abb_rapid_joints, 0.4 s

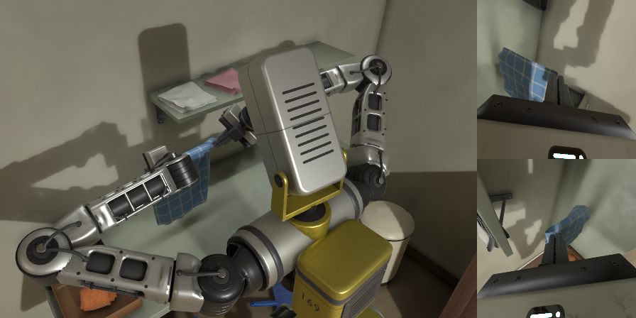R joints 141 44 -114 128 -91 51 146, 423 -72 295, 61 36 -71, -59 -40 -70, 2. L joints 109 50 -82 139 58 -91 -3, 430 141 298, 84 -5 -54, 54 1 84, 2. Torso joints 323. Base. Camera -303 468 917, 61 -52 -60, -65 -76 0
T_ROB_R: MoveAbsJ [140.9,44.2,-113.9,128.0,-91.2,51.5,146.2], vmax, fine, tool0;
T_ROB_R: g_MoveTo 1.7;
T_ROB_L: MoveAbsJ [109.3,50.2,-82.1,139.5,57.9,-90.7,-3.3], vmax, fine, tool0;
T_ROB_L: g_MoveTo 1.8;
Set_torso [322.5];
Set_base [0.0,0.0,0.0];

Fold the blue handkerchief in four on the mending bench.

T_ROB_R: MoveAbsJ [140.2,45.8,-113.7,128.3,-90.5,50.5,144.4], vmax, fine, tool0;
T_ROB_R: g_MoveTo 0.0;
T_ROB_L: MoveAbsJ [109.7,50.0,-81.9,139.2,58.8,-91.5,-3.3], vmax, fine, tool0;
T_ROB_L: g_MoveTo 0.0;
